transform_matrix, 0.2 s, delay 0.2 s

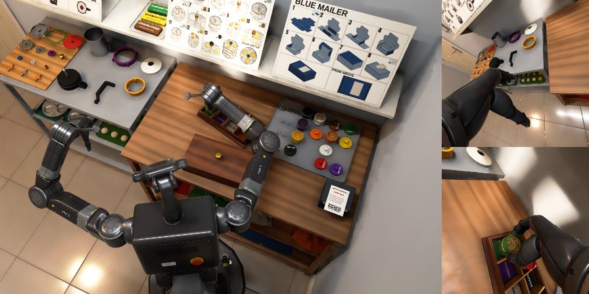R 682 -168 96, 0 -1 -100, 100 -3 0, 43, tips 14 16 124, 24 73 126, 6 75 125, -10 42 56, -22 42 51. L 480 329 228, 0 0 -100, -100 0 0, 96, tips 15 12 123, 21 -106 124, 4 -106 125, -13 -107 122, -28 -104 102. Base. Camera -338 -150 1471, 49 -3 -87, -11 -99 -3
right matrix: 0.032 0.999 -0.002 0.682 0.999 -0.033 -0.006 -0.168 -0.006 -0.002 -1.000 0.096; gripper: 0.043; thumb: 0.014 0.016 0.124; index: 0.024 0.073 0.126; middle: 0.006 0.075 0.125; ring: -0.010 0.042 0.056; little: -0.022 0.042 0.051
left matrix: 0.000 -1.000 -0.002 0.480 -1.000 0.000 -0.002 0.329 0.002 0.002 -1.000 0.228; gripper: 0.096; thumb: 0.015 0.012 0.123; index: 0.021 -0.106 0.124; middle: 0.004 -0.106 0.125; ring: -0.013 -0.107 0.122; little: -0.028 -0.104 0.102
base: 0.000 0.000 0.000

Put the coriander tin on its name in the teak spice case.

right matrix: 0.032 0.999 0.002 0.682 0.999 -0.032 -0.003 -0.168 -0.003 0.002 -1.000 0.091; gripper: 0.028; thumb: 0.016 0.032 0.122; index: 0.023 0.066 0.124; middle: 0.006 0.068 0.123; ring: -0.011 0.043 0.056
left matrix: 0.000 -1.000 -0.001 0.479 -1.000 0.000 -0.001 0.328 0.001 0.001 -1.000 0.228
base: 0.000 0.000 0.001
